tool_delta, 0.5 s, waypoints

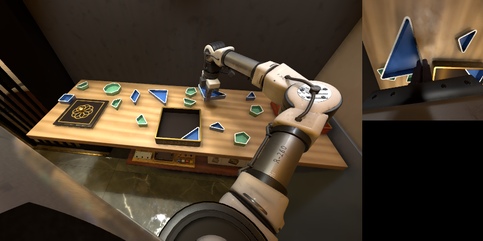R 129 469 571, 0 100 0, 18 0 -98, 3. Base. Head 28 48. Camera 555, 0 74 67, 100 0 0

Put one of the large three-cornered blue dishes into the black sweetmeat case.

R373580502500500446498 B500500500
